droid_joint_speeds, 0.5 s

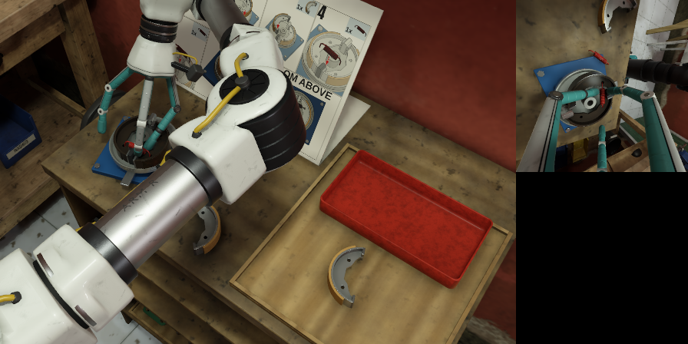R joints 106 21 -110 71 -56 96 77, 512 -33 61, -47 1 -88, -75 52 41, 64, tips 0 -14 200, 15 9 199, -72 42 200. Torso joints 255. Base. Camera 43 -523 858, 52 28 -81, 47 -88 0

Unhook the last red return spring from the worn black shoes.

[0.00, 0.00, 0.00, 0.00, 0.00, 0.00, 0.00, 0.64, 0.000, 0.006, 0.000, -0.024, -0.016, -0.003, 0.000, 0.000, 0.000, 0.000, 0.000, 0.000, 0.000]
